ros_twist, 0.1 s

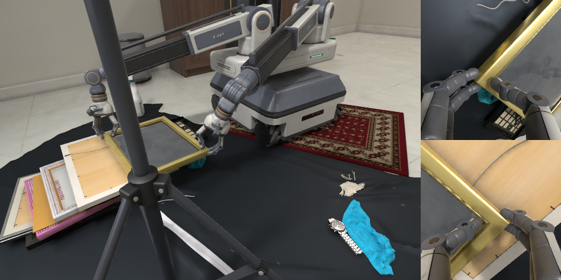R -76 -845 129, 17 -8 -98, -62 -78 -5, 29, tips 0 -21 143, 12 22 148, -12 27 148. L 255 -543 131, -27 -39 -88, -54 -70 47, 14, tips 0 7 140, 12 -26 147, -12 -22 147. Camera 959 -868 636, -76 38 -52, 48 88 -6

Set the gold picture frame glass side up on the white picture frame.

right_twist: {linear: {x: -0.004, y: -0.012, z: 0.000}, angular: {x: 0.00, y: 0.00, z: 0.00}}
right_gripper: {position: 0.014}
right_thumb: {thumb_x: 0.000, thumb_y: 0.000, thumb_z: 0.000}
right_index: {index_x: 0.000, index_y: 0.000, index_z: 0.000}
right_middle: {middle_x: 0.000, middle_y: 0.000, middle_z: 0.000}
left_twist: {linear: {x: 0.004, y: 0.012, z: -0.009}, angular: {x: 0.00, y: 0.00, z: 0.00}}
left_gripper: {position: 0.000}
left_thumb: {thumb_x: 0.000, thumb_y: 0.000, thumb_z: 0.000}
left_index: {index_x: 0.000, index_y: 0.000, index_z: 0.000}
left_middle: {middle_x: 0.000, middle_y: 0.000, middle_z: 0.000}
